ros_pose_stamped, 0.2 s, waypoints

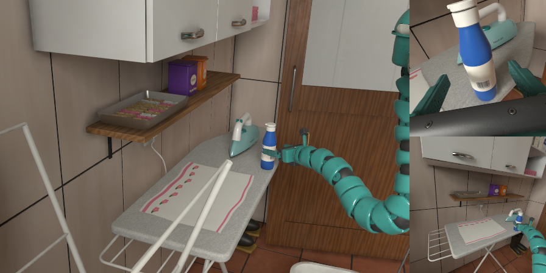R 505 -494 977, 77 -61 -20, -62 -78 0, 93. Camera 272 985 1567, 32 -88 -35, -94 -35 4
pose: {position: {x: 0.5047, y: -0.4937, z: 0.9770}, orientation: {x: 0.733, y: -0.254, z: 0.596, w: 0.209}}
gripper: {position: 0.0930}

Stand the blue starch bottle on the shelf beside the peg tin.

pose: {position: {x: 0.5497, y: -0.5297, z: 0.9719}, orientation: {x: 0.736, y: -0.253, z: 0.594, w: 0.204}}
gripper: {position: 0.0799}
